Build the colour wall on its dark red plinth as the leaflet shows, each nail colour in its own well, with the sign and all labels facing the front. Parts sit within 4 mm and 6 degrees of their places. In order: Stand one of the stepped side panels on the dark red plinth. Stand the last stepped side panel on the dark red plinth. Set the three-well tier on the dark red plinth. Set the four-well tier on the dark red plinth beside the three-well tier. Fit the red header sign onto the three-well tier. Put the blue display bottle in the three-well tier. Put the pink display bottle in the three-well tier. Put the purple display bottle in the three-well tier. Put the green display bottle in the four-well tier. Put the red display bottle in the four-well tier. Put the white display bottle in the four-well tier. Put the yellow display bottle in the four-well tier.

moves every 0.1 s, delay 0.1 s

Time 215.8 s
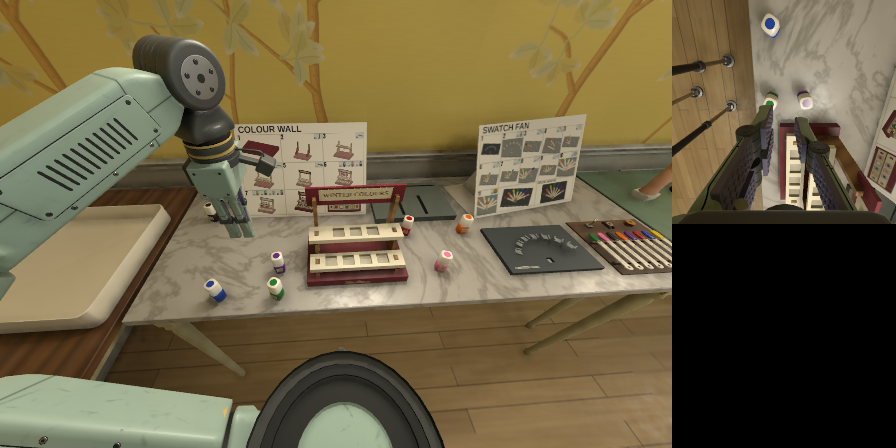C546 R454577325499600500494500600022e416546249

B487531500
B489526501
B490521500
B493515500
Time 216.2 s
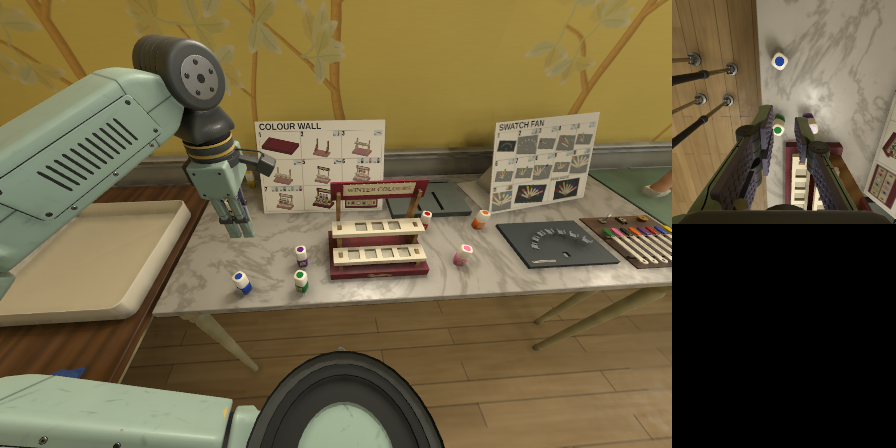C546 R454577325499600500494500600022e416546249

B495511500
hold
hold
hold
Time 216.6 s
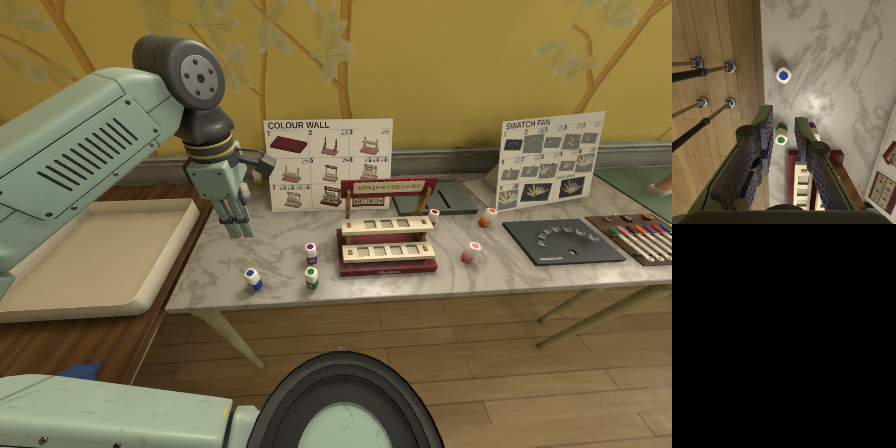C546 R454577325499600500494500600022e417546249

hold
hold
hold
hold
